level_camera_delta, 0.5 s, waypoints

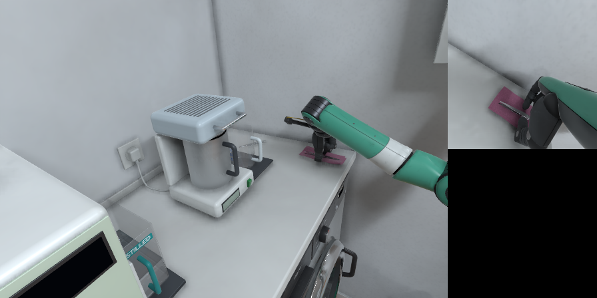R 306 520 833, 2 100 2, 64 -3 77, 10, tips 24 37 133, 26 80 135, 9 54 93. Camera 523, -6 47 88, 99 12 0

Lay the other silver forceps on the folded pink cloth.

R496482503501498501501t500500500i500500500m500500499
